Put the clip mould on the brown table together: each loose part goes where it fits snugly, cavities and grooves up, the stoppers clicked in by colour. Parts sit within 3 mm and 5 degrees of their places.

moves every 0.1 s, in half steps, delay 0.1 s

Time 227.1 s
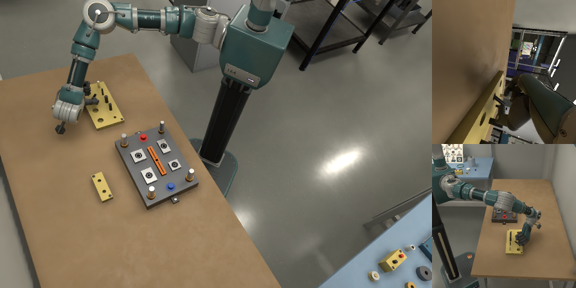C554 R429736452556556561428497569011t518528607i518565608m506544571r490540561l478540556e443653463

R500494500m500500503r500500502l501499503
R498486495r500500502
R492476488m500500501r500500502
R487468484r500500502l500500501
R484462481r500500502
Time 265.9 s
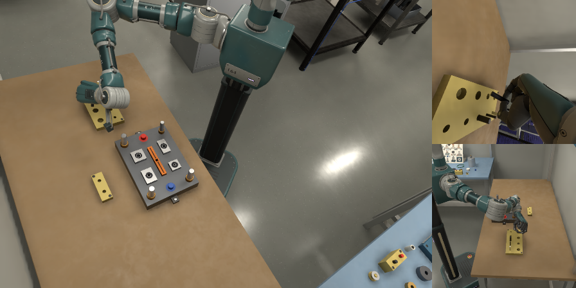C554 R431726443497570571400498497000t517535606i519556607m507544564r490541557l478541552e442655482

R491502522517516500500
R493502525517516500500
R492504527517516500500
R493504525517516500500
R495506524516516498500
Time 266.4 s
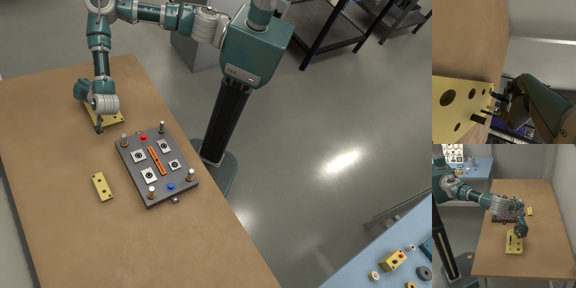C554 R428726449508558581401497512000t517535606i519556607m507544564r490541557l478541552e442652476

R495508524516516498500
R495512524516516498500e503492469
R498516516511510500500e502494473
R502516507504504500500
R503512503
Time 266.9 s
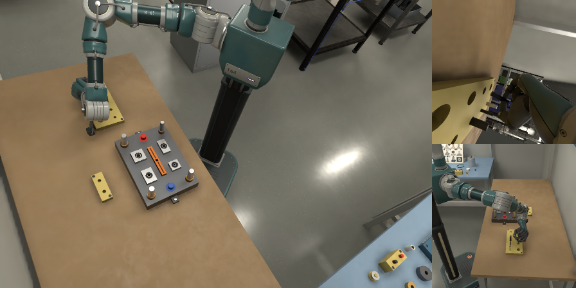C554 R427730455519547586403497523000t517535606i519556607m507544564r490541557l478541552e442651469

hold
hold
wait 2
R504500500
R504504500
R503506499
